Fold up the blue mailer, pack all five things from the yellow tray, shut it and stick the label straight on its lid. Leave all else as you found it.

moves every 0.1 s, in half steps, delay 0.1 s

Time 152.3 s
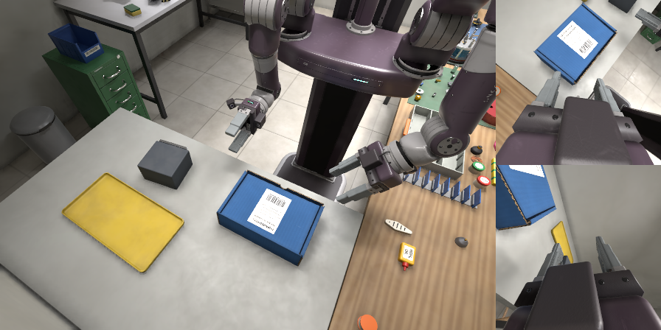C553 R487639373452511413495401491066e509566411 L551636335433574499498500600066e598529360

hold
hold
hold
hold
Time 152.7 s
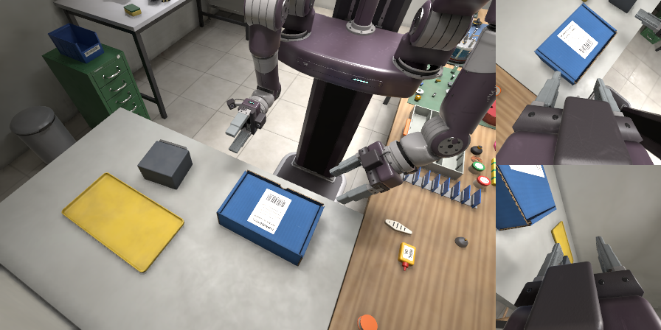C553 R487639373452510413495401491066e509566411 L551636335433574499498500600066e598529361

hold
hold
hold
hold
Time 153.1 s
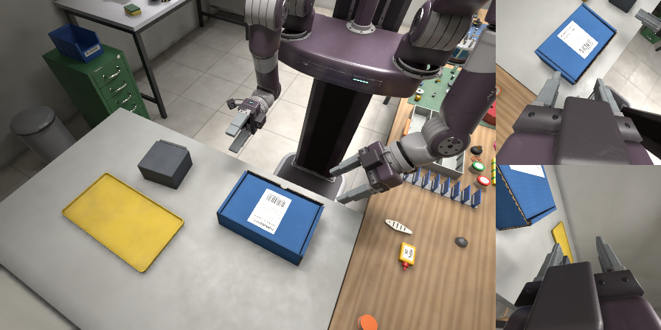C553 R487639373452511413495401491066e509566411 L551636335433574499498500600066e598529361

hold
